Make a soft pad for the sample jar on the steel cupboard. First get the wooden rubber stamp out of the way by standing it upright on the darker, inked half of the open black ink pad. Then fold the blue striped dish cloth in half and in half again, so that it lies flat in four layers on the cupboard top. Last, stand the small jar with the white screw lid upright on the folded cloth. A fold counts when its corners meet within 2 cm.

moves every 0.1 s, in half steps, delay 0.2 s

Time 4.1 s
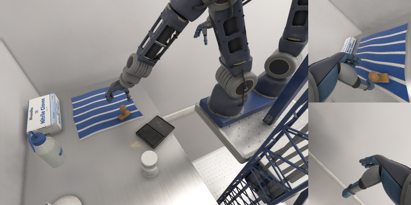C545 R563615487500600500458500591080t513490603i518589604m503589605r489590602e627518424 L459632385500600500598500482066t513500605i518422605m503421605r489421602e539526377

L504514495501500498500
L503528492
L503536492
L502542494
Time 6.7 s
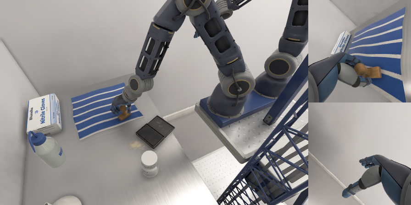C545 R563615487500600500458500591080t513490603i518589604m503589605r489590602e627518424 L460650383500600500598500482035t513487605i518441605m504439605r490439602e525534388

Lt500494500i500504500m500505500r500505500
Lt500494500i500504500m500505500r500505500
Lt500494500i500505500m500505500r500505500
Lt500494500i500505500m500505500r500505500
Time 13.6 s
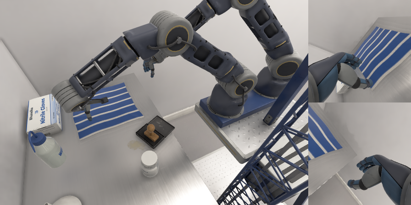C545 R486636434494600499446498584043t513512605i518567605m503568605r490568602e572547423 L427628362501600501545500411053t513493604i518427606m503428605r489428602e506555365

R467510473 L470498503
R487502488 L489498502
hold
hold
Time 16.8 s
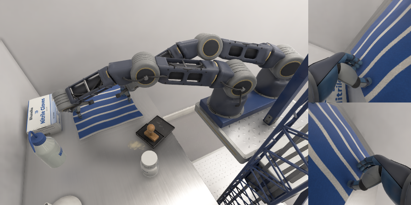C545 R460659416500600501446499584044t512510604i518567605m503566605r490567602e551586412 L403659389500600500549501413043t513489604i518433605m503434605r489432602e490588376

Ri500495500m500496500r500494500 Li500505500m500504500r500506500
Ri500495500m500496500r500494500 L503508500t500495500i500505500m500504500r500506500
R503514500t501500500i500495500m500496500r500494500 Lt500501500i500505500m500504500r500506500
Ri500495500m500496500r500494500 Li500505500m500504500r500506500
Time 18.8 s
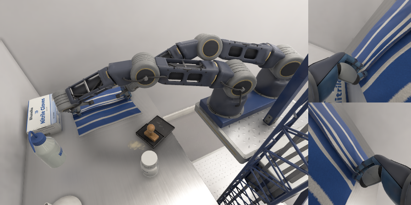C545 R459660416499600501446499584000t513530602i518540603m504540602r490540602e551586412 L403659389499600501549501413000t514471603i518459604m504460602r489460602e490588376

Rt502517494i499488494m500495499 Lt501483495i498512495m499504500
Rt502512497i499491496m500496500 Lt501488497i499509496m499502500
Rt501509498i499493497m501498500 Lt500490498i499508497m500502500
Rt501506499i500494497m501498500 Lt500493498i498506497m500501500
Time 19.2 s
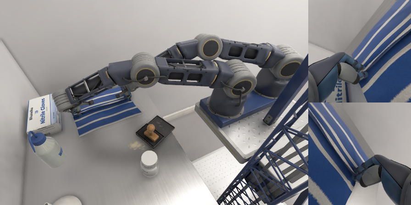C545 R459660416499600501446498584000t512529603i517538604m503538603r490538602e551586412 L403659389499600501549501413000t513471604i519460605m504462604r489462602e490588376

Rt501505499i500496498m501499500 Lt500494499i498505498
Rt501503500i500497499 Lt500496499i498504498
Rt501502500m500499501 Lt500497500m500500501
Rt501503500
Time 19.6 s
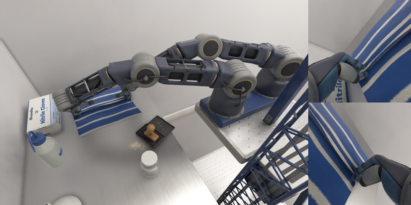C545 R459659416499600501446499584000t512528603i518539604m504538604r490538602e551586412 L403659389500600500549501413000t513471604i519460605m504462604r489462602e490588376

R505510496t501508498i499494497m500498499 L503506500t500492498i498507497m500502499
R505508496t501513496i499491496m500497498 L504504498t501487496i498510496m500503498
R504506498 L506502499t501486495
R504504498 L507500500
hold
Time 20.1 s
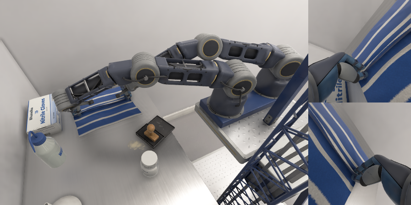C545 R459659416500600501446499584000t512529604i517539604m503538604r490538602e551586412 L403659389500600500549500413000t513470604i521460605m503462604r489462602e490588376

hold
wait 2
R502500497 L506496499
R501496496 L507494500
R499490494 L507488500
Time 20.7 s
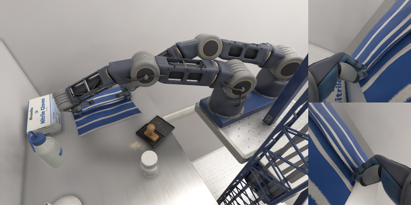C545 R459659416500600501446499584000t512529604i516539604m503538604r490538602e551586412 L403659389500600500549501413000t513470604i522461605m503462604r489462602e490587376

R499484494 L506480499
R501474496e500496507 L504472498
R501470498e502490507 L503470500
R502480501e500494503 L502480501
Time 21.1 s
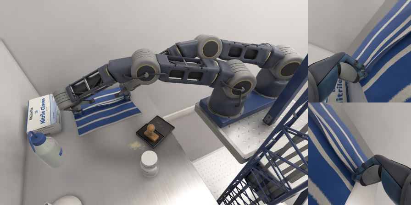C545 R459657415500600501446499584000t512529604i516539604m503538604r490538602e551586412 L404656389500600501549501413000t513470604i522461604m503462604r489462602e491583376

hold
hold
L503496500
hold
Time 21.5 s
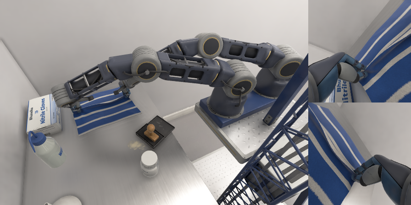C545 R459654415500600501446499584000t512529604i516539604m503538604r490538602e551585412 L404653389500600501549501413000t513470604i522461604m503462604r489462602e491582376

hold
R501474506503496502500 L505476494500494500500
R498450513505490506500 L505452486500488500500
R489440522507482510500 L508440479500478500500
R480442530511474513500 L513444475500470500500
R475444531514470515500 L519446474500468500500e529430514
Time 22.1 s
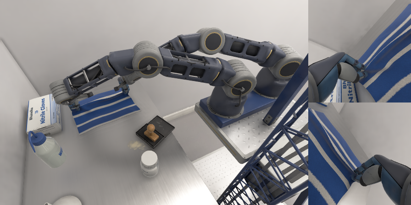C545 R457646418495600505440494580000t512529604i516539604m503538604r490538602e553578415 L405646387500600501557500418000t513470604i522461604m503462605r489462602e494574376

R472448531515470516500 L522450474500468500500
R468452526514470515500 L522450474500468500500
R467452525514472515500 L522448474498468499500
R468450523512474514500 L521446481498470499500
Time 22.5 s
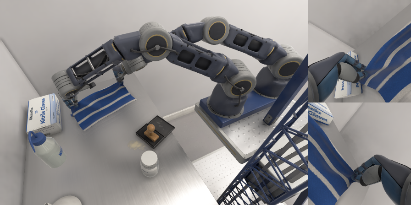C545 R450635426483598513425479563000t512529604i516539604m503538604r490538602e556571419 L409635381500600501575501434000t513470604i521461604m503462605r489462602e501560379

R471448519511476513500 L521446485500472500500
R478450516508482509500 L513450489500480500500
R486456509505490506500 L508456496498490499500
R495472504502494504500t502513496 L504472498498496499500
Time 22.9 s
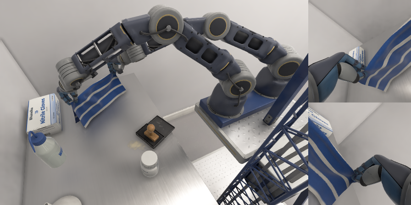C545 R442624430472595517418467547000t512529604i516539604m503538604r490538602e557569422 L412624378500600501587500450000t512470604i521461604m503462605r489462602e507550382

hold
hold
hold
hold
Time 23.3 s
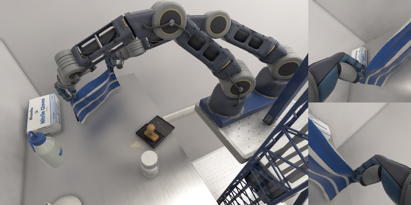C545 R441621431470594517417466544000t512529604i516539604m503538605r490538602e557569423 L412620378501600500588499452000t512470604i521461604m503462605r489462602e508549383

hold
hold
hold
hold
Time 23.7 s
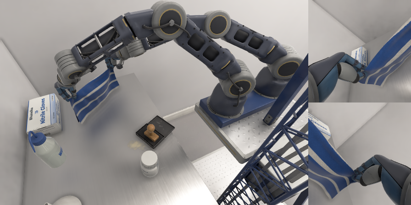C545 R441621431470594517417466545000t512529604i516539604m503538605r490538602e557569423 L412621378501600500588499452000t512470604i521461604m503462605r489462602e508549383

hold
hold
hold
hold
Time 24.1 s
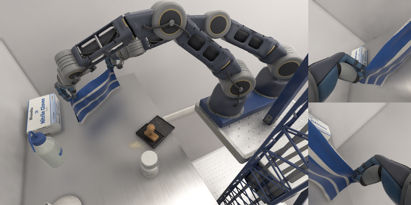C545 R441621431470594517417466545000t512529604i516539604m503538605r490538602e557569423 L412621378501600500588499452000t512470604i521461604m503462605r489462602e508549383

hold
hold
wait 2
R516518492497500498500 L517516490
R532540484495500496500 L531534481
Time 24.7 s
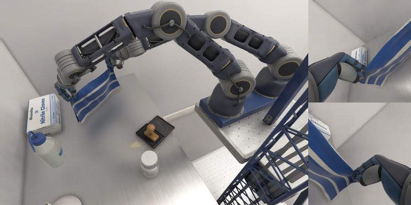C545 R441621431470594517417466545000t512529604i516539604m503538605r490538602e557569423 L412621378501600500588499452000t512470604i521461604m503462605r489462602e508549383

R543546479492500494500 L542544476502498501500
R547544477489500492500e513478509 L548546476
R551540475489498492500 L553544475
R553540475487498491500 L555542473
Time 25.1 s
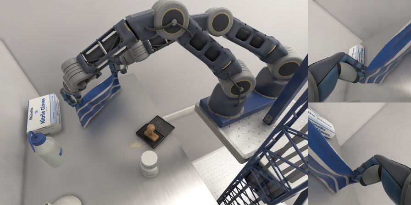C545 R448629427473596512416471546000t512529604i516539604m503538605r490538602e560564423 L419629374500600500588500452000t512470604i521461604m503462605r489462602e511546379

R553540472486498489500 L553540472
R552542474486500489500 L550542472
R550542472486500489500 L547540473
R549544471486498489500 L549540474
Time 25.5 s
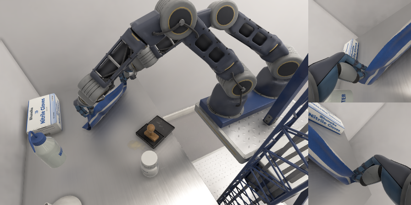C545 R459639422480598502414482547000t512529604i516539604m503538605r490538602e563559424 L430639368500600500588500453000t512470604i521461604m503462605r489462602e514544373

R547542473487498491500 L549542471
R545540476487498491500 L548542468
R544538480489498492500 L547538473
R542534484492500494500 L544532478e505504476
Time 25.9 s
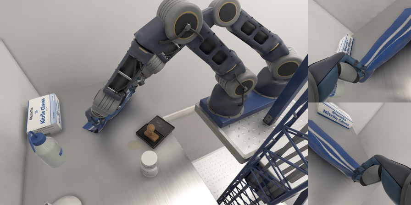C545 R468648416487599493413492548000t512529604i516539604m503538605r490538602e564558425 L439647363500600500588500452000t512470604i521461604m503462605r489462602e516544367

R536526484495500496500 L536524482
R527518487497500498500 L527516487
R516508492 L515508493
hold
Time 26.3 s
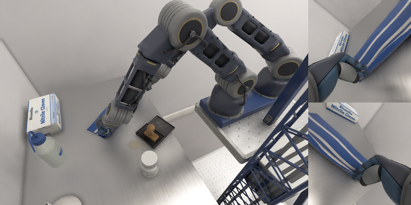C545 R477656412492599486412499548000t512529604i516539604m503538605r490538602e565557424 L448655358500600500588500452000t512470604i521461604m503462605r489462602e517545360

hold
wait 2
Rt502510496i500494497m501499499r500502500 Lt501489496i495505497m501501499r500498500
Rt501502499i501505501m500509501r500507500 L504496498t501499499i496495501m500491501r499491501
Rt501492500i501518501m500516501r499519501 L506496499t500509501i498484501m500484501r498478502
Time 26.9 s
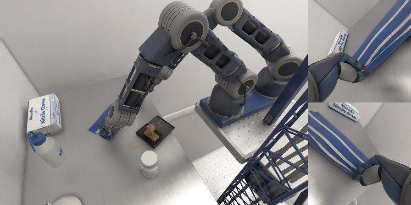C545 R478657411492599486412500548000t512529604i516539604m503538605r490538602e565556423 L449656358500600500588500453000t512470604i521461604m503462605r489462602e517545360

Rt501488501i501520501m500518501r499521500 Lt501514502i500482501m500482501r499480500
Rt500488501i500517500m500512500r500515500 Lt500513501i500484500m500487500r501487499
Rm500509500r501507499 Lt500507500i499490500m500491500r502494498
Ri500503500 Lr501497499
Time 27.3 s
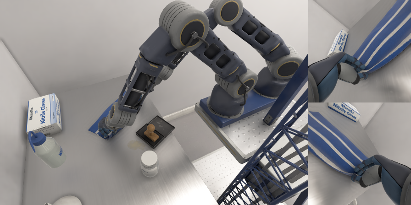C545 R478657412492599486412500548021t513521604i518556606m503555606r489557603e565556423 L450656358500600500588500452021t513479605i518445606m503445606r488442603e518545360

Rt500499500
hold
hold
R509498494 L508498496
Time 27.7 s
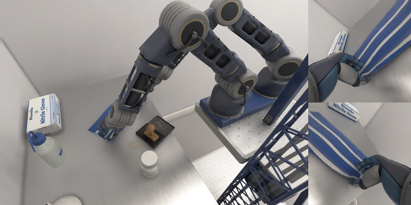C545 R478657412492599486412500548032t512517604i517561605m503561606r490561602e565556423 L450656358500600500588500452032t513483604i517438606m503439606r489438602e518545360

R519498487 L517498490
R531496481 L533496482
R542494476 L545496476
R542478476 L545480476
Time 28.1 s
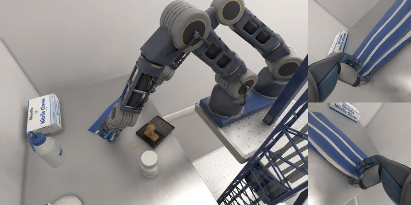C545 R482657409492599486412500548032t512517604i518561606m503561606r490561602e566554422 L453656356500600500588500453032t513483604i517438606m503438606r489438602e519544358

R533452482 L532452484
R522432491501500498500 L522430491
R514426498505500496500 L512422494
R507430500507500498500 L506426495
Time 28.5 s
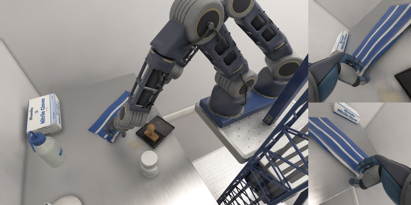C545 R489648406492599486412500548032t512517604i518561606m503561606r490561602e573546420 L460647352500600500588500453032t513483604i517438606m503438606r489438602e527537360

R504436495505500496500 L504434495
R502442494505500496500 L502442497
R501448496 L504448498
R501464496503500500500 L503462500
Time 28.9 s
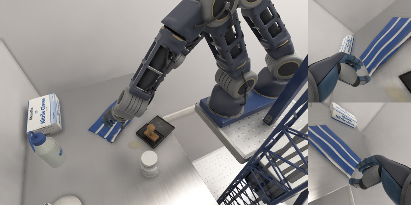C545 R489634405495599490412500548032t512517604i518561606m503561606r490561602e579540421 L461632351500600500588500453032t513483604i517438606m503438606r489438602e534531366

R501482498 L501482498
R501494498
hold
hold
